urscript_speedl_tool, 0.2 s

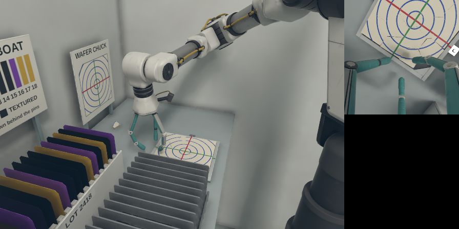R -61 491 707, 10 99 10, -22 12 -97, 54, tips 0 -33 200, 29 17 199, -29 17 200. Base. Camera 1337, 1 47 88, 100 -1 0

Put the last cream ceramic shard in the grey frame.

speedl(in_tool([-0.192, -0.134, 0.003, -0.10, -0.09, 0.09]), a=5)
rq_move(176)
set_thumb([0.000, 0.000, 0.000])
set_index([0.000, 0.000, 0.000])
set_middle([0.000, 0.000, 0.000])
set_base([0.000, 0.000, 0.00])
